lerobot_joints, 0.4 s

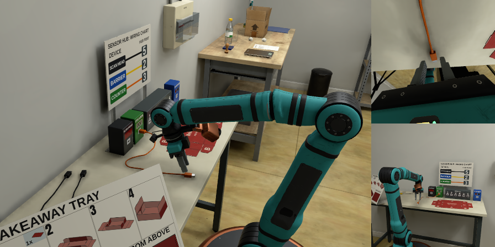R joints 60 -19 125 -5 94 166, 199 -285 49, -25 25 -94, -72 -70 0, 34. Base. Camera 893 516 767, -58 -68 -45, -77 63 5
{"j1.pos": 60.4, "j2.pos": -18.8, "j3.pos": 124.9, "j4.pos": -5.4, "j5.pos": 93.8, "j6.pos": 165.9, "grip.pos": 31, "forward.pos": 0.0, "left.pos": 0.0, "turn_left.pos": 0.0}

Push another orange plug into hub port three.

{"j1.pos": 60.6, "j2.pos": -18.6, "j3.pos": 125.6, "j4.pos": -5.5, "j5.pos": 93.2, "j6.pos": 165.4, "grip.pos": 31, "forward.pos": 0.1, "left.pos": -0.2, "turn_left.pos": 0.0}
